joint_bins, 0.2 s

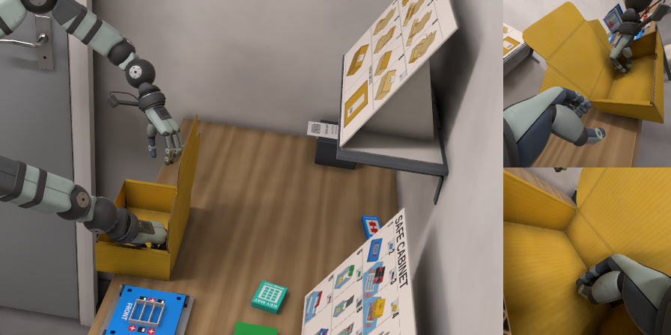R joints 109 7 35 73 3 -4 -32, 638 9 795, 3 25 -97, 87 48 15, 0, tips 12 34 102, 18 41 105, 4 39 103, -10 40 100. L joints 134 20 -6 85 -35 -19 -35, 603 225 897, 5 -21 -98, -80 57 -16, 40, tips 12 -13 104, 17 -65 105, 3 -65 105, -10 -66 102. Torso joints 614. Base. Camera 905 -1167 1812, -5 84 -54, 99 13 10

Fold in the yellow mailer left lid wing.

128 128 128 128 128 128 128 0 128 128 128 128 128 128 128 128 128 128 128 128 131 129 130 129 141 130 152 127 128 128 128 128 128 128 128 128 128 128 128 128 128 128 128 128
